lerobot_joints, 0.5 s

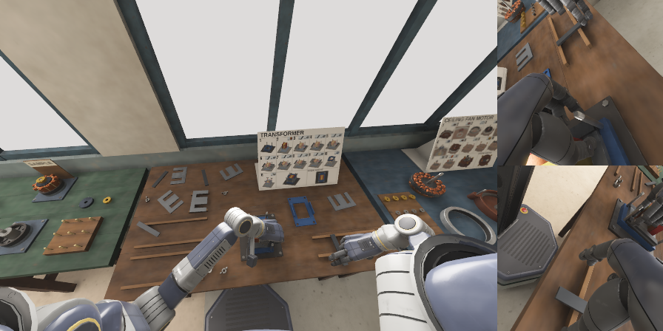R joints -62 -54 72 88 87 -89 -115, 206 -387 853, -2 0 -100, -2 100 0, 96, tips 15 -12 123, 24 105 124, 7 106 126, -10 40 66, -21 39 59. L joints 5 10 -55 91 34 -67 -44, 292 -119 853, 0 -2 -100, 0 100 -2, 16, tips 15 -25 124, 15 -67 125, 7 -43 74, -10 -41 65, -22 -40 59. Torso joints 680. Base. Camera 109 -10 1541, 65 -7 -76, -10 -99 0
{"right_j1.pos": -61.9, "right_j2.pos": -54.2, "right_j3.pos": 71.5, "right_j4.pos": 87.7, "right_j5.pos": 87.0, "right_j6.pos": -89.4, "right_j7.pos": -114.9, "right_grip.pos": 100, "right_thumb_x.pos": 15.0, "right_thumb_y.pos": -11.9, "right_thumb_z.pos": 122.8, "right_index_x.pos": 23.9, "right_index_y.pos": 105.4, "right_index_z.pos": 124.4, "right_middle_x.pos": 6.7, "right_middle_y.pos": 106.2, "right_middle_z.pos": 125.6, "right_ring_x.pos": -9.7, "right_ring_y.pos": 40.3, "right_ring_z.pos": 65.9, "right_little_x.pos": -21.1, "right_little_y.pos": 39.1, "right_little_z.pos": 59.3, "left_j1.pos": 5.4, "left_j2.pos": 9.6, "left_j3.pos": -55.0, "left_j4.pos": 90.6, "left_j5.pos": 33.6, "left_j6.pos": -66.9, "left_j7.pos": -43.9, "left_grip.pos": 16, "left_thumb_x.pos": 15.3, "left_thumb_y.pos": -24.6, "left_thumb_z.pos": 124.0, "left_index_x.pos": 15.4, "left_index_y.pos": -67.2, "left_index_z.pos": 125.1, "left_middle_x.pos": 6.6, "left_middle_y.pos": -43.2, "left_middle_z.pos": 73.8, "left_ring_x.pos": -9.9, "left_ring_y.pos": -41.1, "left_ring_z.pos": 65.3, "left_little_x.pos": -21.8, "left_little_y.pos": -39.6, "left_little_z.pos": 58.7, "t1.pos": 680.2, "forward.pos": 0.0, "left.pos": 0.0, "turn_left.pos": 0.0}

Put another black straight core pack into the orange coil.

{"right_j1.pos": -61.9, "right_j2.pos": -54.2, "right_j3.pos": 71.5, "right_j4.pos": 87.7, "right_j5.pos": 87.0, "right_j6.pos": -89.4, "right_j7.pos": -114.9, "right_grip.pos": 100, "right_thumb_x.pos": 15.1, "right_thumb_y.pos": -12.0, "right_thumb_z.pos": 122.7, "right_index_x.pos": 23.9, "right_index_y.pos": 105.7, "right_index_z.pos": 124.5, "right_middle_x.pos": 6.7, "right_middle_y.pos": 106.4, "right_middle_z.pos": 125.5, "right_ring_x.pos": -9.8, "right_ring_y.pos": 40.3, "right_ring_z.pos": 65.3, "right_little_x.pos": -20.9, "right_little_y.pos": 39.0, "right_little_z.pos": 58.9, "left_j1.pos": 5.2, "left_j2.pos": 10.2, "left_j3.pos": -54.8, "left_j4.pos": 92.5, "left_j5.pos": 33.5, "left_j6.pos": -68.7, "left_j7.pos": -42.6, "left_grip.pos": 16, "left_thumb_x.pos": 14.1, "left_thumb_y.pos": -24.7, "left_thumb_z.pos": 124.5, "left_index_x.pos": 15.4, "left_index_y.pos": -66.9, "left_index_z.pos": 125.0, "left_middle_x.pos": 6.6, "left_middle_y.pos": -43.3, "left_middle_z.pos": 74.3, "left_ring_x.pos": -9.9, "left_ring_y.pos": -40.1, "left_ring_z.pos": 66.3, "left_little_x.pos": -20.8, "left_little_y.pos": -38.6, "left_little_z.pos": 59.7, "t1.pos": 680.2, "forward.pos": 0.1, "left.pos": 0.0, "turn_left.pos": 0.0}
